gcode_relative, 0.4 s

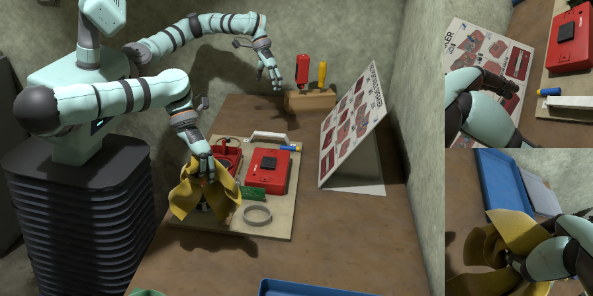R 529 -270 211, 0 1 -100, 74 -67 -1, 0, tips 21 47 99, 17 69 107, 4 34 103. L 550 320 202, 0 0 -100, -77 64 0, 81, tips 13 10 103, 18 -89 104, 3 -89 105. Base. Camera 834 -1054 769, -27 82 -50, 95 30 -1

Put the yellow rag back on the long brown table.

T1 G91 G1 X38.3 Y-32.8 Z-2.5 A0.0 B0.2 C-15.9 S0.0
